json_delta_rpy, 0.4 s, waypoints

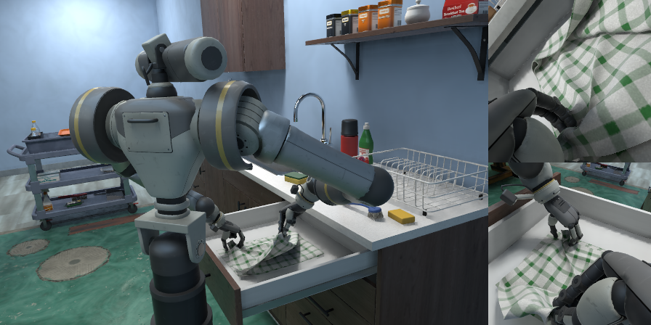R 383 -182 895, -52 16 -84, 60 77 -22, 0, tips 12 30 105, 20 39 104, 6 39 106, -8 36 47, -18 35 43. L 443 28 783, 4 6 -100, -71 70 1, 38, tips 13 -15 104, 19 -66 104, 5 -64 105, -9 -34 52, -18 -33 49. Camera -672 -493 1425, 90 37 -25, 36 -93 -6

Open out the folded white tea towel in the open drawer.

{"right": {"position": {"x": 0.1, "y": 0.2, "z": 0.2}, "thumb": {"thumb_x": 3.7, "thumb_y": 27.3, "thumb_z": -11.9}, "index": {"index_x": -4.9, "index_y": -11.7, "index_z": -5.5}, "middle": {"middle_x": -2.4, "middle_y": -12.9, "middle_z": -8.0}, "ring": {"ring_x": -0.1, "ring_y": -0.2, "ring_z": 0.1}, "little": {"little_x": 0.4, "little_y": -0.4, "little_z": 0.3}}, "left": {"position": {"x": -3.8, "y": 4.1, "z": 0.3}, "rotation": {"roll": 0.2, "pitch": 0.3, "yaw": 0.0}, "grip": 0.45, "thumb": {"thumb_x": 0.2, "thumb_y": -1.0, "thumb_z": 0.0}, "index": {"index_x": 0.6, "index_y": 1.9, "index_z": 0.7}, "middle": {"middle_x": 0.0, "middle_y": -1.4, "middle_z": -0.2}, "ring": {"ring_x": 0.0, "ring_y": 0.0, "ring_z": 2.8}, "little": {"little_x": 0.1, "little_y": -0.3, "little_z": 0.3}}}
